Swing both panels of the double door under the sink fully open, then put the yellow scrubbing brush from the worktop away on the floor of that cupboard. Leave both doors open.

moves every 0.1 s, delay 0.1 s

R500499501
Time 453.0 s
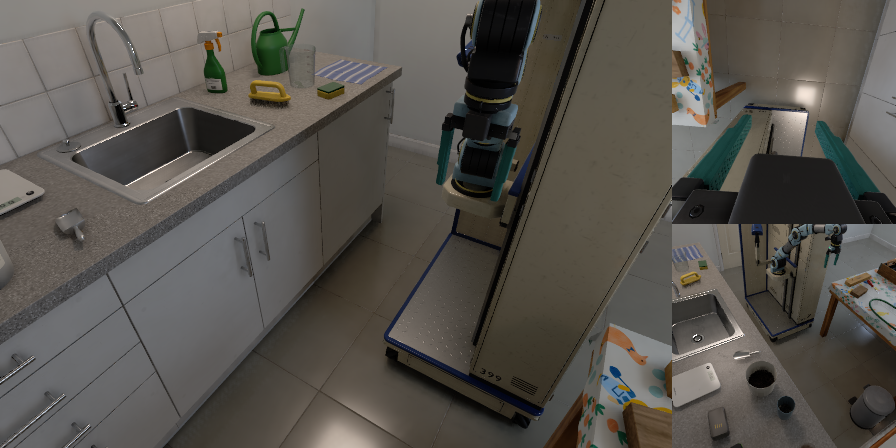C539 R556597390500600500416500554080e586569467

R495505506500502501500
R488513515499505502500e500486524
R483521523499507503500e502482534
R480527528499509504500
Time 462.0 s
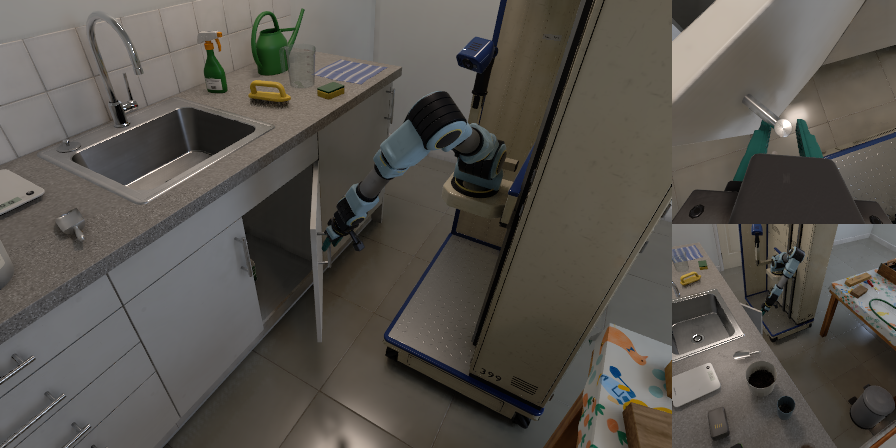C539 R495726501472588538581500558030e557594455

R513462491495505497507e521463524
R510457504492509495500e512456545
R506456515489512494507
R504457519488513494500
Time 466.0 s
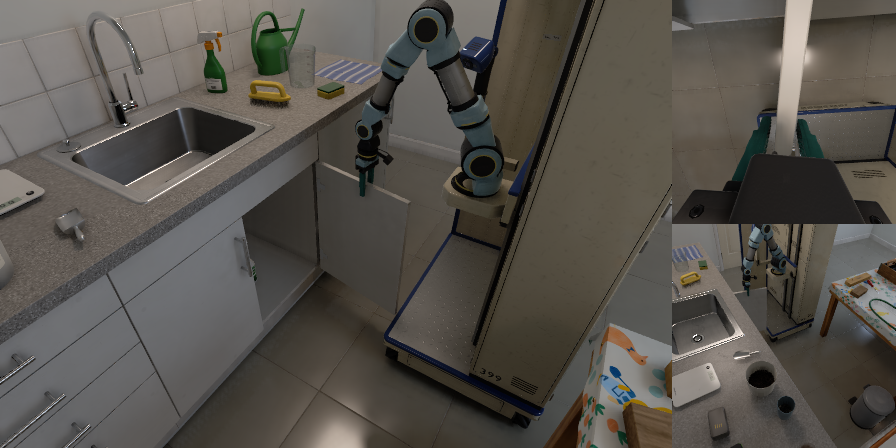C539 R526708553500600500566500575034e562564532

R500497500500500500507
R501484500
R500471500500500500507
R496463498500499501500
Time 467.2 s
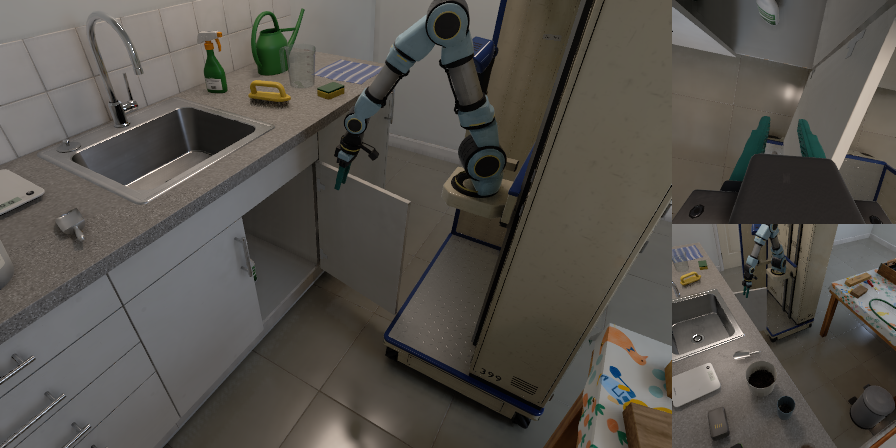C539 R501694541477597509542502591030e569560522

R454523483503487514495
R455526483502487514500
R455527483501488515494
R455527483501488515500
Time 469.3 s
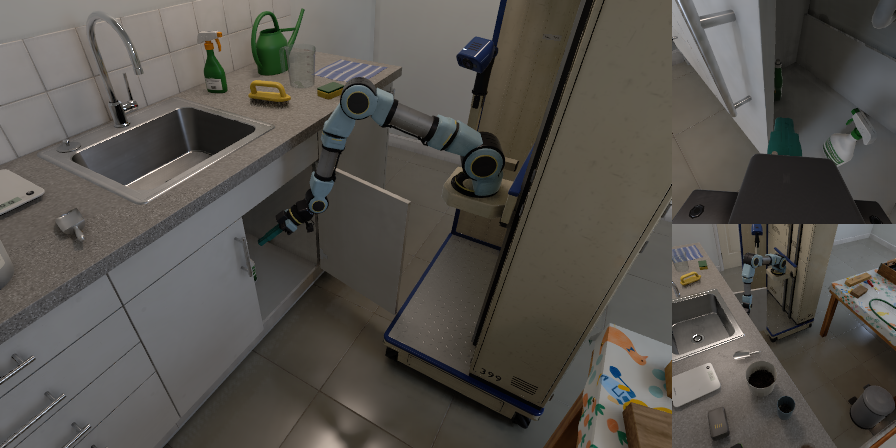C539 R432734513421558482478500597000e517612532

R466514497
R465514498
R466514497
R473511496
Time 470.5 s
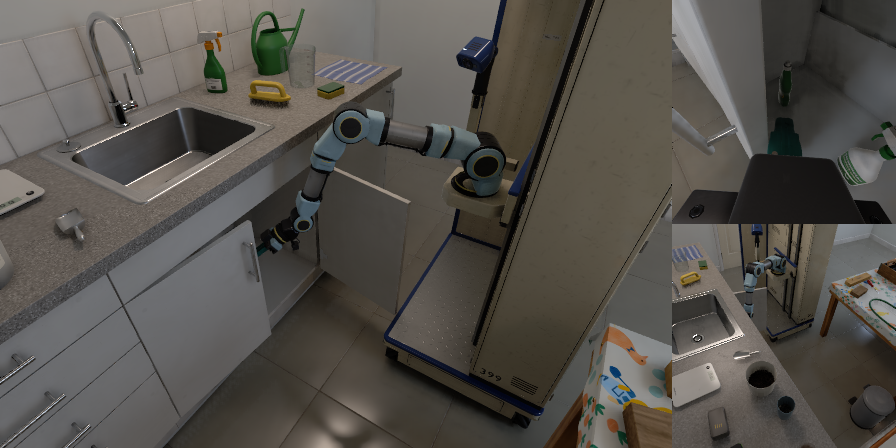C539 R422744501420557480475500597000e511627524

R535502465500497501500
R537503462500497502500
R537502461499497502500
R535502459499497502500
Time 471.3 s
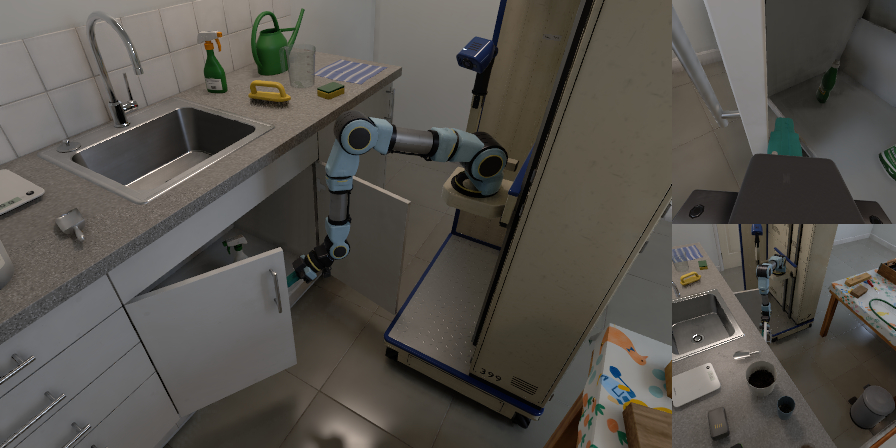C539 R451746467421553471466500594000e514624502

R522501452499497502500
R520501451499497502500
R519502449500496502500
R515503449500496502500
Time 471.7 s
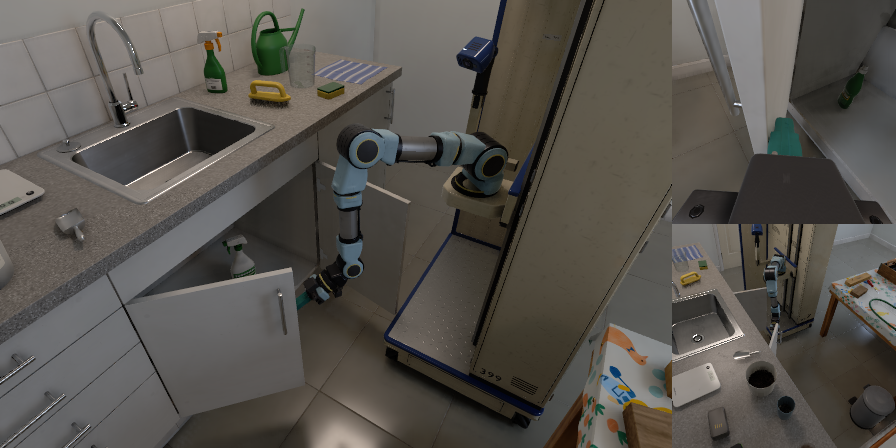C539 R461747445421551466461500592000e516627488

R512502448499496502500
R508501448499496502500
R505501449499496501500
R501500447499497501500
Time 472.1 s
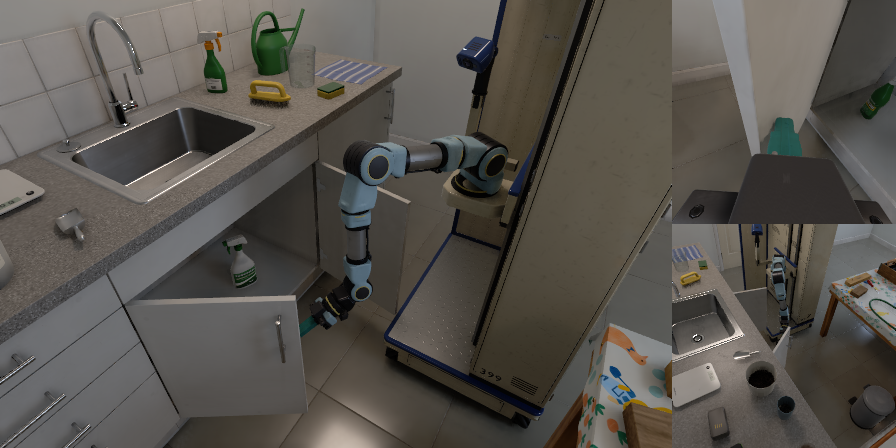C539 R465748422421548461456500590000e521631474

R499500446499497502500
R496501446499496502500
R493502448499496502500
R489502449499496502500e509522483
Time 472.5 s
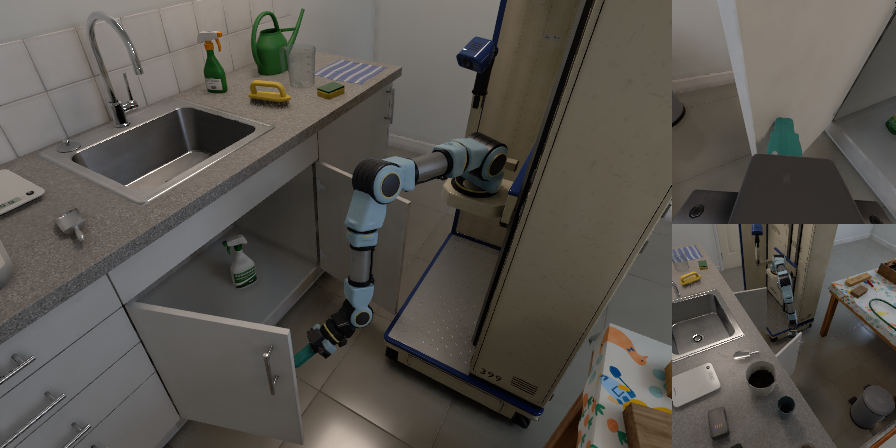C539 R464749399422546457451500587000e526637463

R487502451499496501500
R484502454499496501500
R484501457499496502500
R484501463499497502500
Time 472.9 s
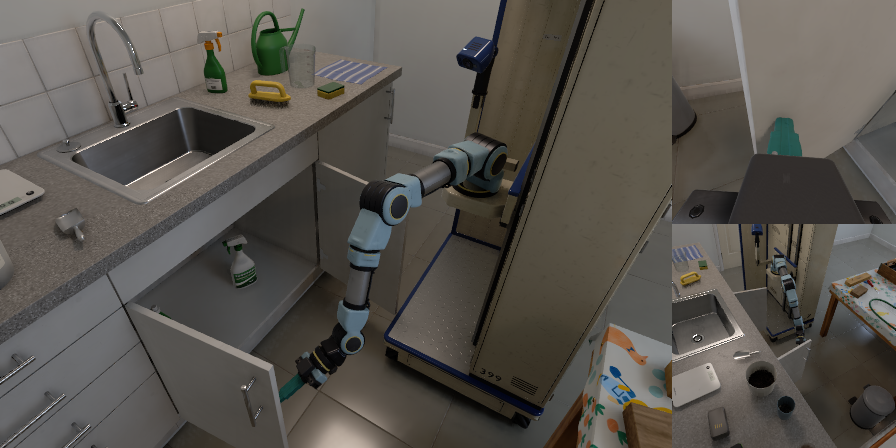C539 R459751377424543452446500584000e531648455

R485501470499498501500
R488500478499498500500
R491499485
R494499492
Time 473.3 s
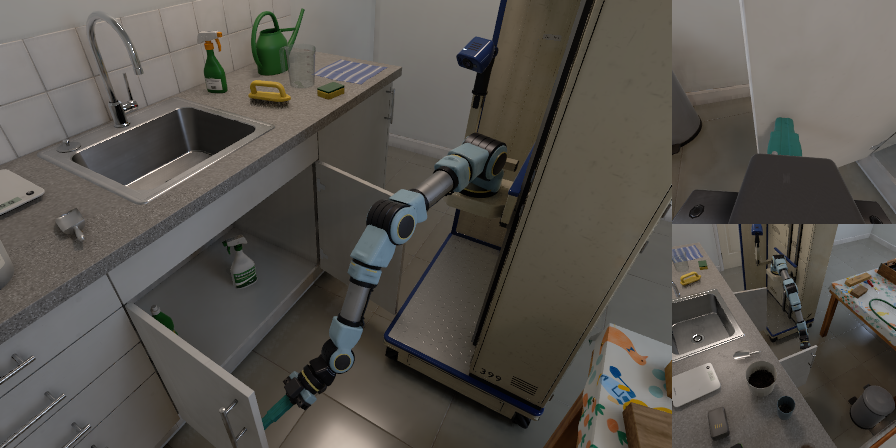C539 R453751365425542449444500583000e535660450

R498500498500500501500
hold
hold
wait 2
R499498501
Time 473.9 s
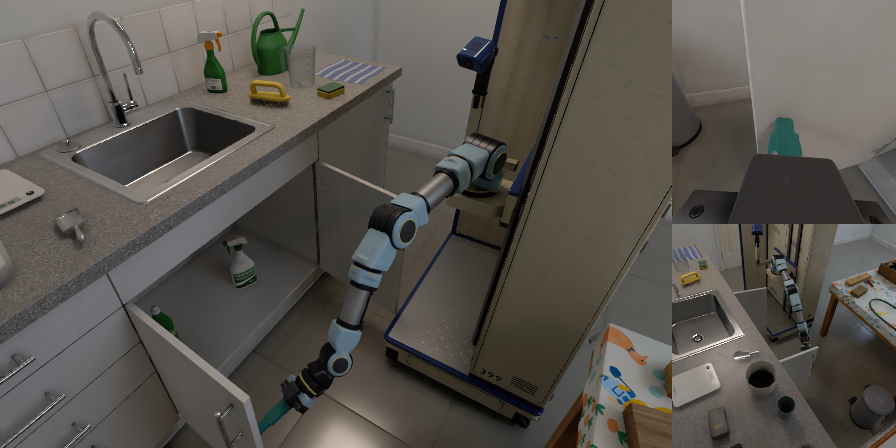C539 R452752363425542449444500583000e536663450

hold
hold
R500499501
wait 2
R506488509501501500514
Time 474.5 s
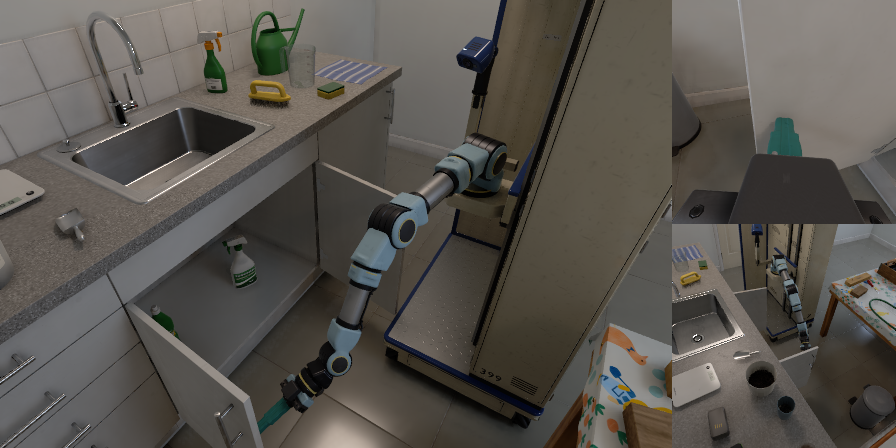C539 R452752364425542449444500583000e536662450

R512477519502502500509
R515470527504503500500
R517468532505504499503
R518465538505503498500
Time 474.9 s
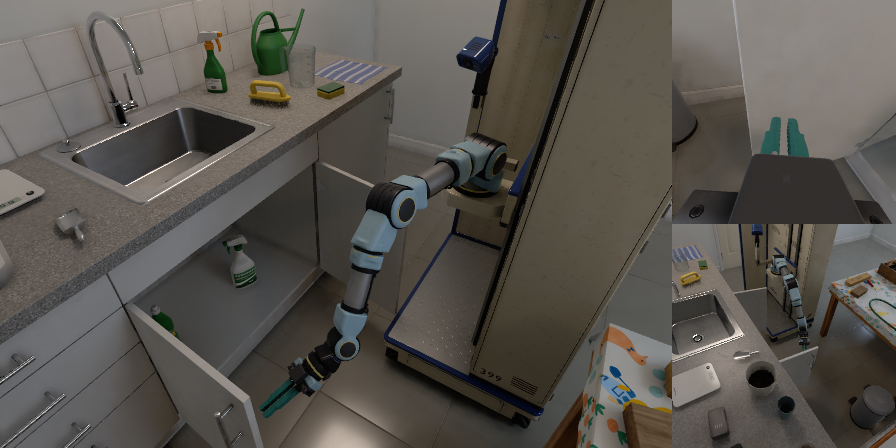C539 R457742373423543453446497584008e534647451

R517466543506502497505e498442519
R515467545506502497500
R515469546506501496505
R514471548507500495500
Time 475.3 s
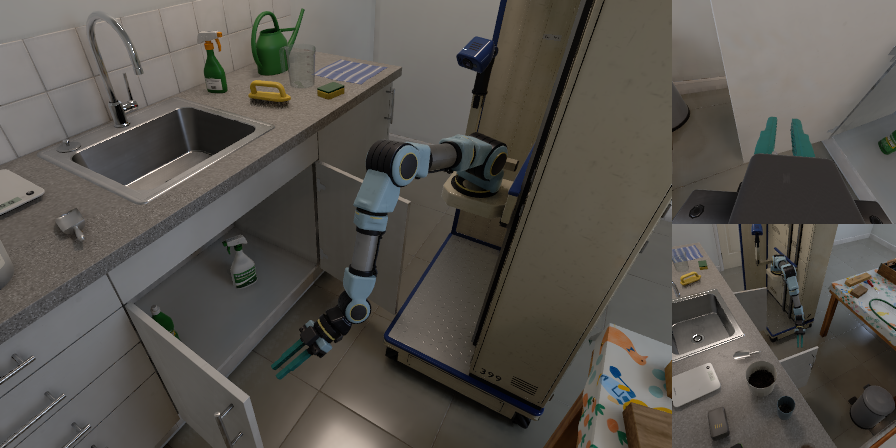C539 R464727391424550459449492585021e534622458

R512472548507499495505
R511473548507499495500
R511474549507499494505
R511472550507499494500
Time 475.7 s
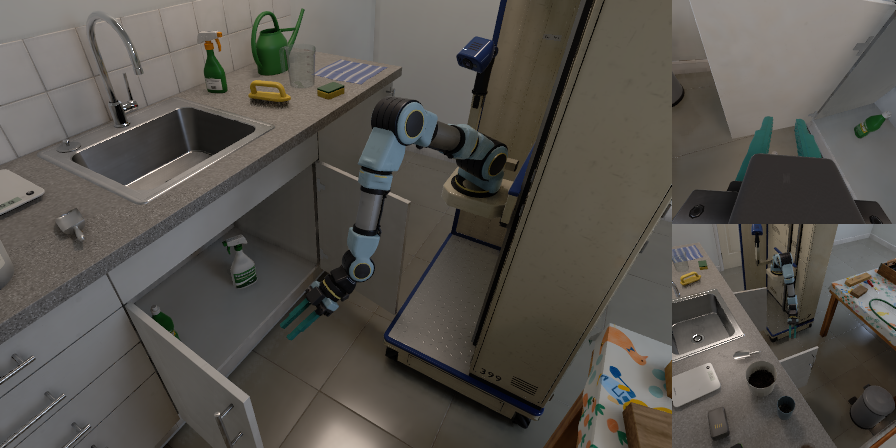C539 R469716412428559463447487584031e537601470

R510471549507499494504
R510471549507499494500
R511471549506499495505
R512470549506498495500
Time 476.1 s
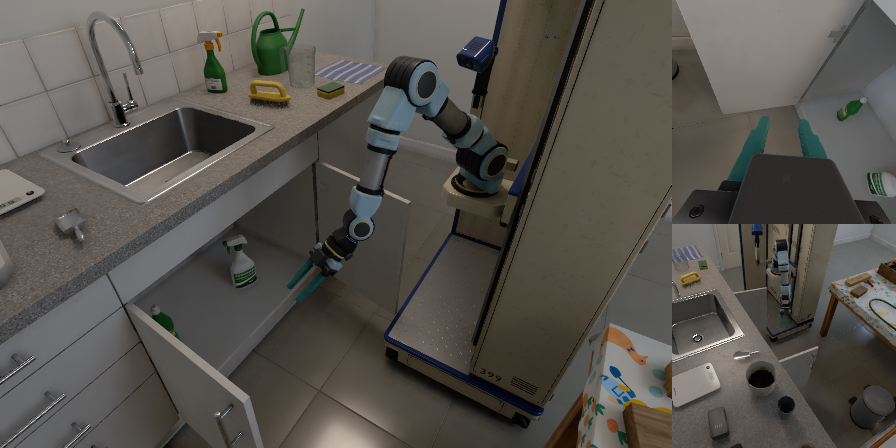C539 R473703433434568469444483581040e545583483

R512470550507498494505
R511471551507499494500
R510473551507499494505
R510473550507499494500
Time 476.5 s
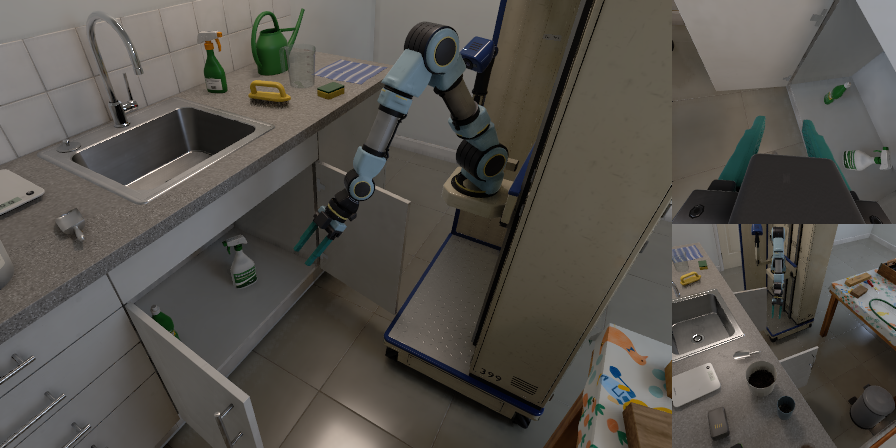C539 R477691455440576474441480578050e556569497

R510473549507499495504
R510473548507499495500
R509472548507499494505
R509471550507499494500
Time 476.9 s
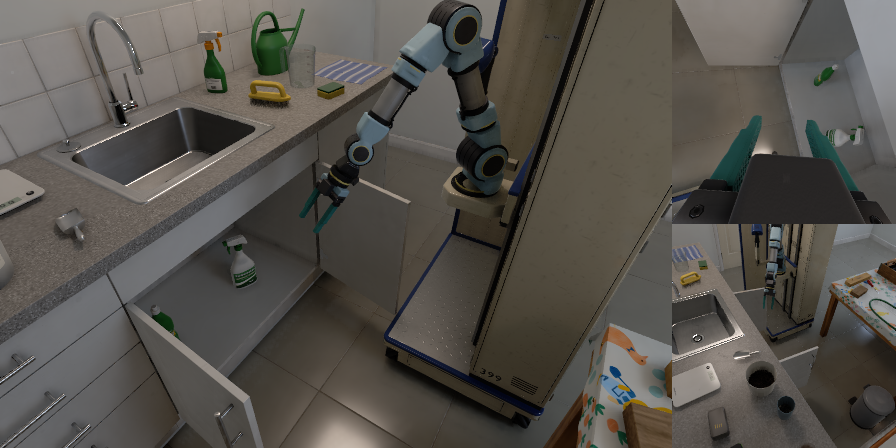C539 R481679476446582481438477575059e570560507

R509471551507499495504
R507471551506500496500
R504472550506502496504
R502472551507503497500
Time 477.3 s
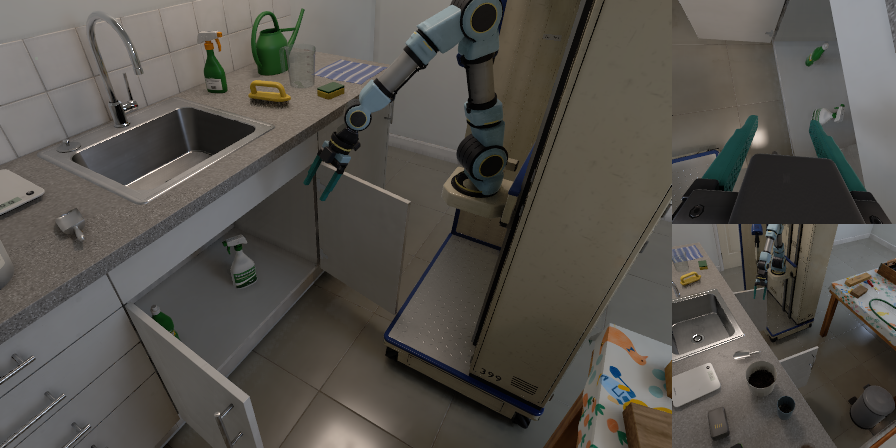C539 R484666499452587489436474572068e583555514

R501471550507503498503
R499471550507504499500
R497472550507506500503
R495473551507507501500
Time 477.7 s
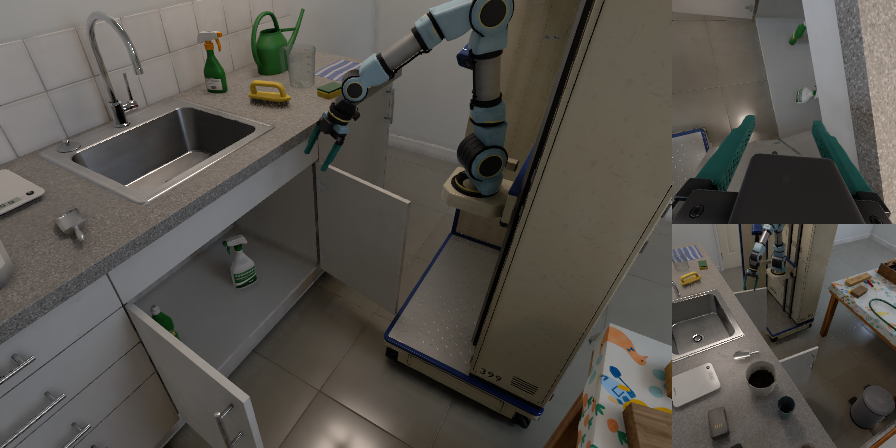C539 R484654521454589500439468572074e591553518

R492474553507508501500
R489474553507510503500
R486474551507511504504
R484475551507512505500
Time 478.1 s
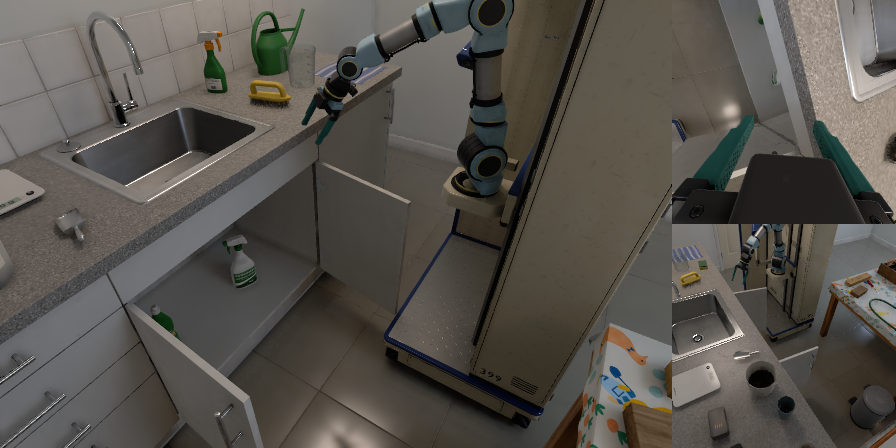C539 R480642543452586515450459576078e593553520

R483476552507513506500
R480476552507513507500
R478477550508514508500
R476478547507515508500e474507495
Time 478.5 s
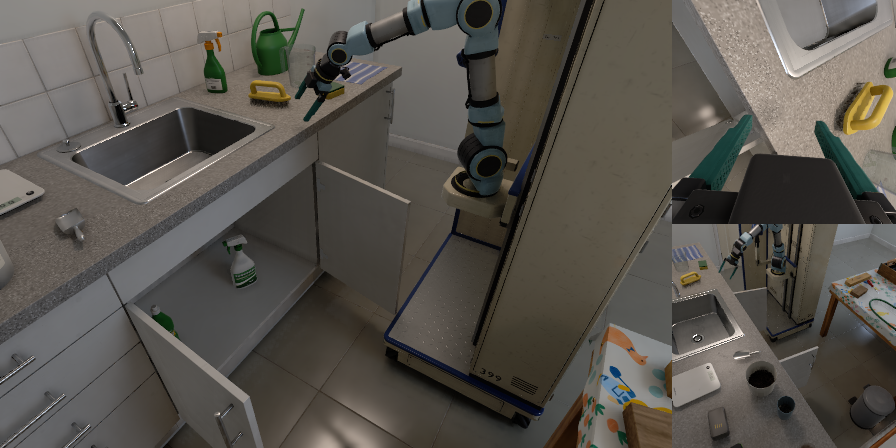C539 R471632566449580533470447579078e587554521

R475479545507515509500
R474479544507515510500
R474479543507515510500
R475481537506514509500
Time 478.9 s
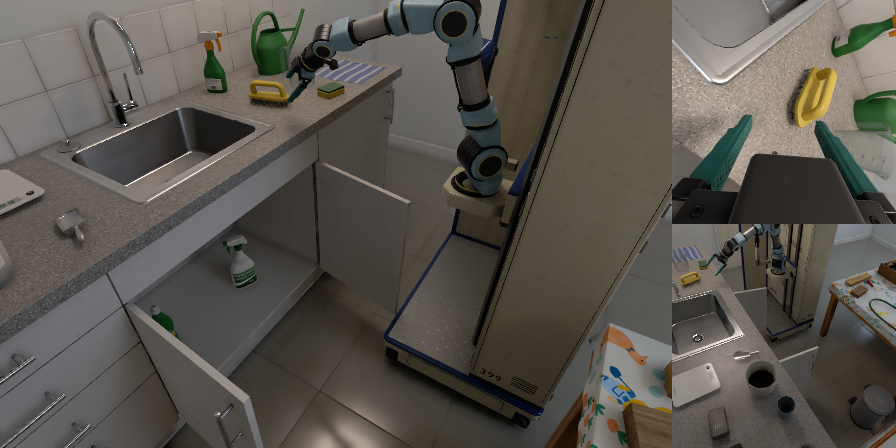C539 R460623586449569552496438578078e575557519

R478484531505512508500
R482487525505510507500
R486490519504508506500
R493494510
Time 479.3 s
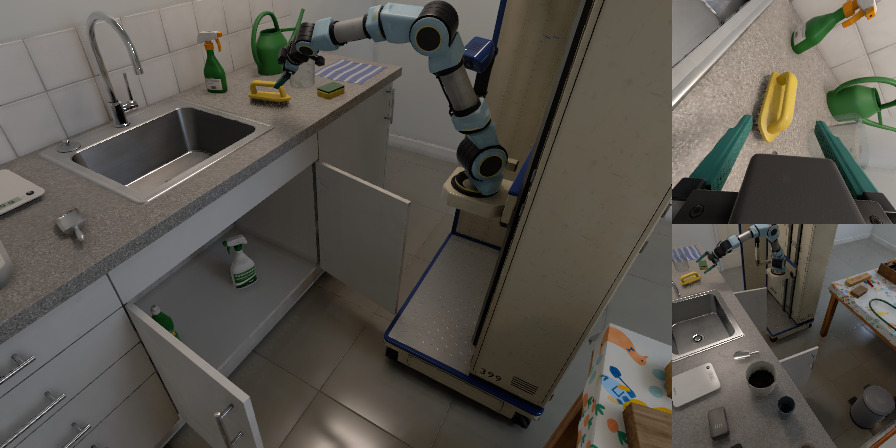C539 R450617598452559565516433572078e561564517

hold
hold
R500499500
hold
R499501502500500500490
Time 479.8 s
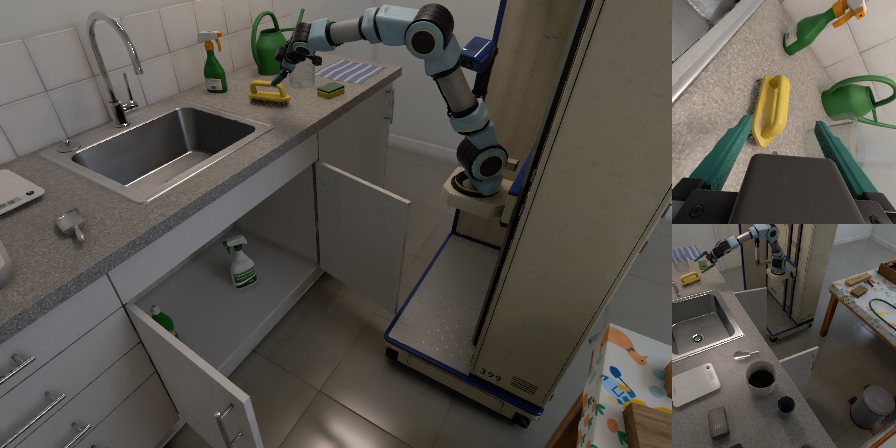C539 R449615600453558567518433571078e558565516

R493508509500501500500
R486515519500502500478
R481520526500502500500
R479522530500502500487
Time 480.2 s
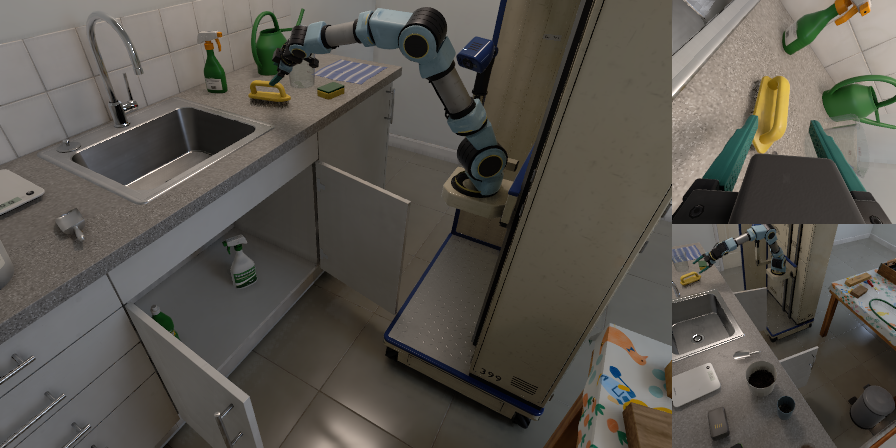C539 R446619604454558567519432571059e553568518

R478522530
R479520527
R484516521
R489511515
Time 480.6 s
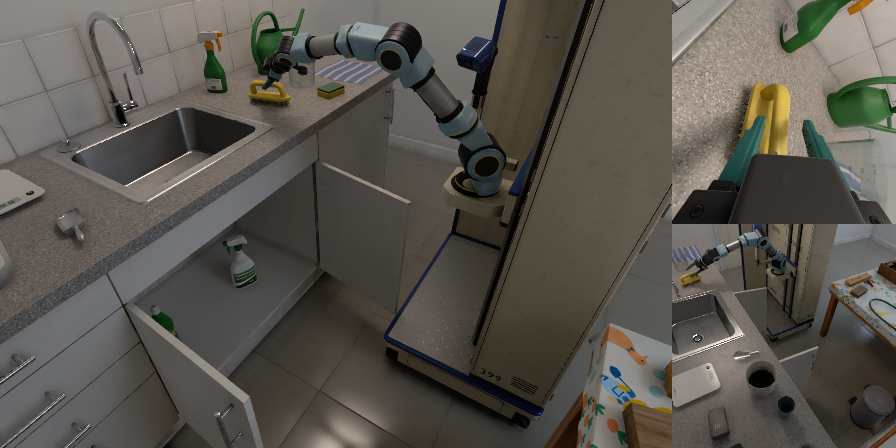C539 R436629617456558568521433571046e541579527

R494505508500500501500
R499501503500500501503
hold
R501498500500500500460
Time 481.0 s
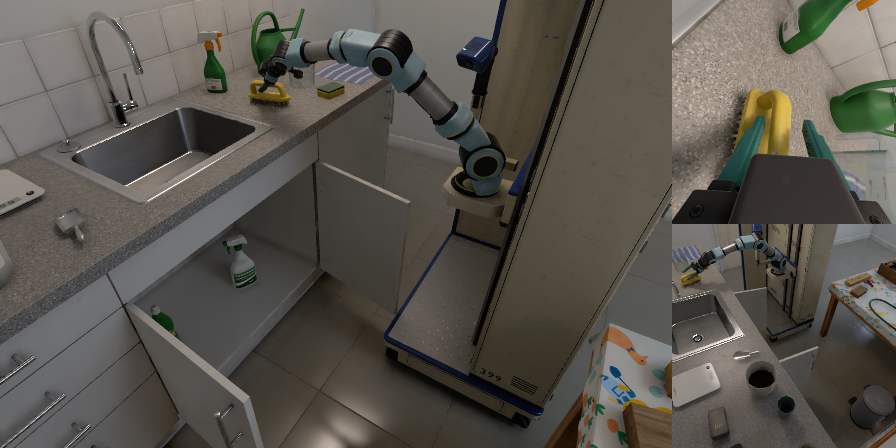C539 R433632621455558568521433571049e537582530

R501498500500500500460
R501499500500500500460
R501499500500500500462
hold
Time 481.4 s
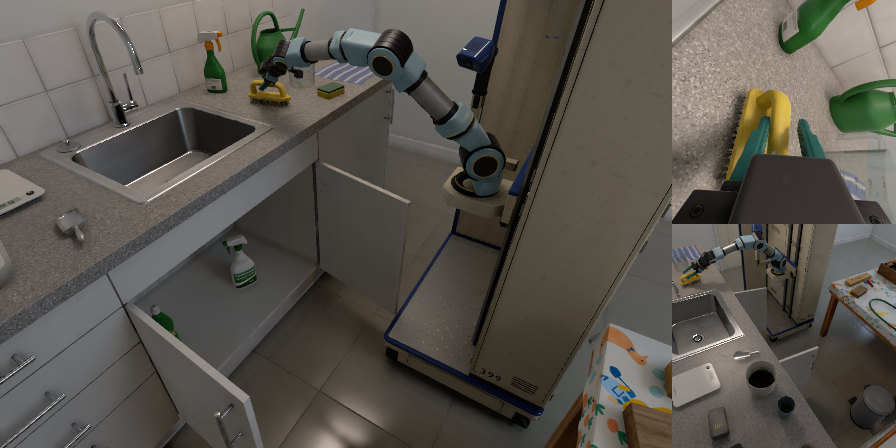C539 R433632621455558568521433571030e537582530

hold
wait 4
R501498499
hold
hold
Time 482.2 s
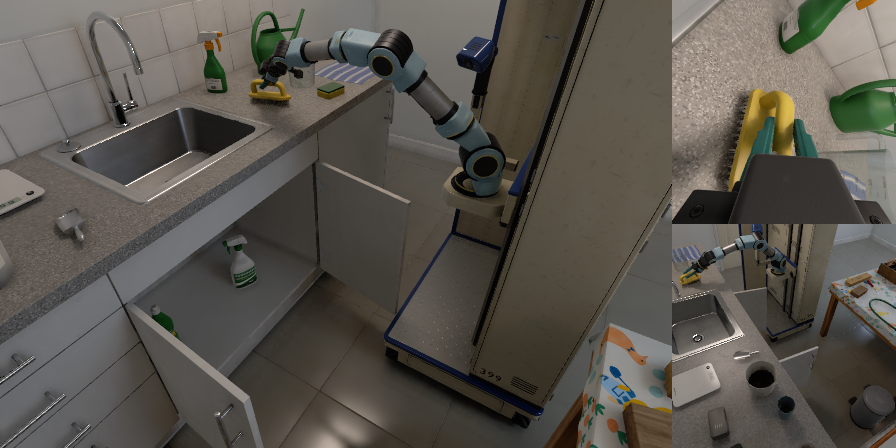C539 R433632621455558568521433571023e537582530

hold
R501488499
R502475497
R503466492500499500500
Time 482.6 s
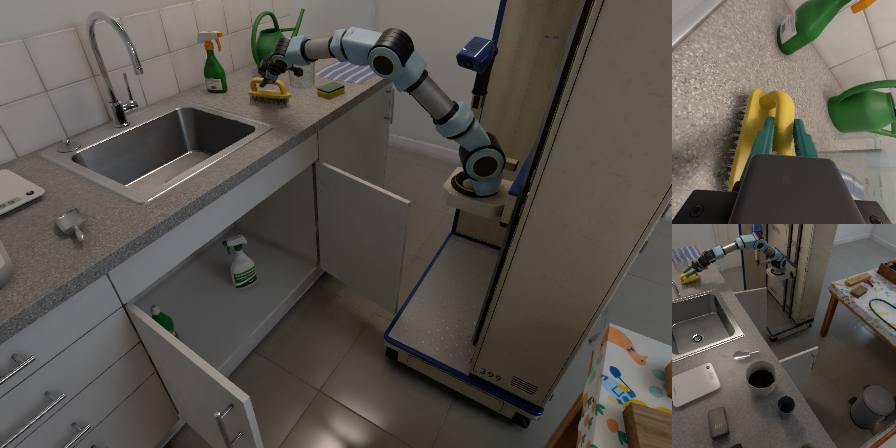C539 R433629621455558568521433571023e538582530

R503467484500498500500
R505476468501496500500
R507490453501495500500
R508499445500494500500
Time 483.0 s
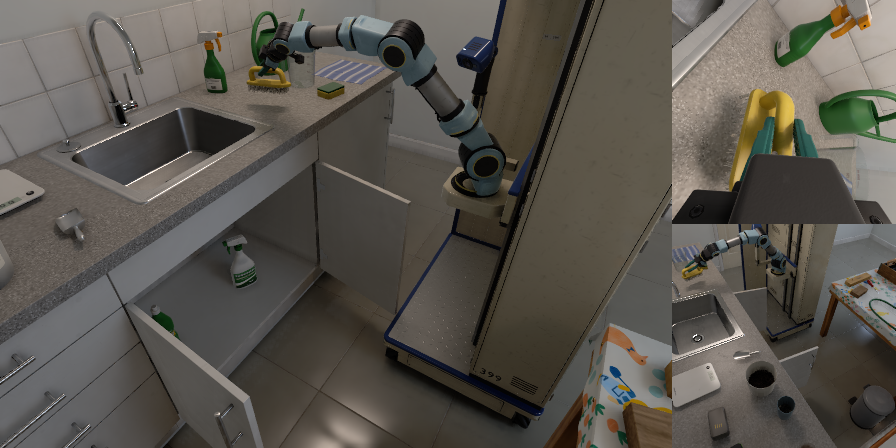C539 R435618610452557566518432571023e544576527

R508502444499494500500
R508502443499494500500
R509502443500494499500
R510502445500494499500
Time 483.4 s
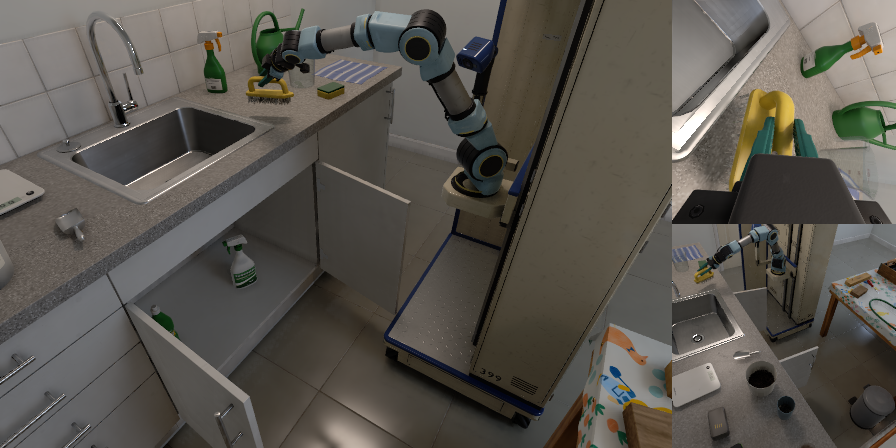C539 R439619585446557561511432573023e554568514

R509502446500494500500
R508503446500494500500
R507505446500494500500
R507505446500494500500
